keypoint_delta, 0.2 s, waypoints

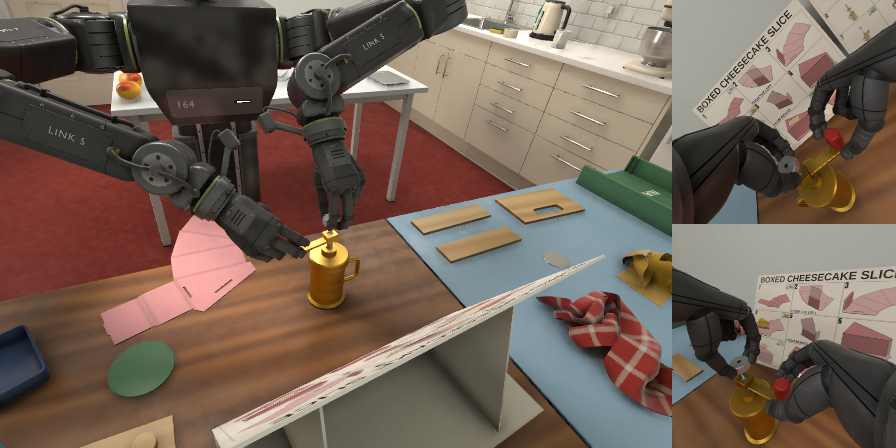R -41 360 445, 55 71 44, 62 0 -78, 27, tips 13 20 105, 20 59 106, 5 59 106, -8 34 56, -18 33 50. L 13 340 474, 0 100 -1, -48 1 88, 19, tips 13 -23 105, 20 -53 105, 5 -56 105, -8 -36 47, -18 -35 43. Base. Camera 1316, 4 59 80, 100 -7 0

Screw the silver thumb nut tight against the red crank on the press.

R500500500503500496497500503t500501500i500499500m500498500r500499500l500500500 L501511501507499487492500513t501489498i499507498m500504499r500501500l500500500 B500500500
